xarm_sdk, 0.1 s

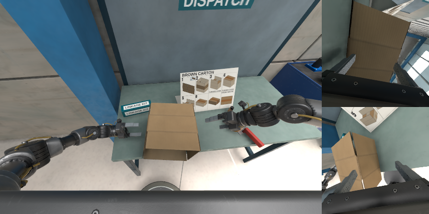R 442 -285 1048, 27 54 -80, -1 -83 -56, 109. L 463 137 943, 5 -100 0, 0 0 100, 110. Base. Head 0 52. Camera 125 0 1590, 62 0 -78, 0 -100 0
right.set_servo_cartesian([442.4, -284.9, 1047.9, -144.7, -12.8, -9.5])
right.set_gripper_position(846)
left.set_servo_cartesian([462.5, 136.5, 942.9, 90.1, -0.1, 3.1])
left.set_gripper_position(849)
base.move(0.0, 0.0, 0.0)
head.move(0.0, 51.5)

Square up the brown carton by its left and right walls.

right.set_servo_cartesian([441.8, -297.8, 1034.4, -133.7, -10.4, -10.2])
left.set_servo_cartesian([463.2, 136.7, 942.3, 90.1, 0.0, 3.1])
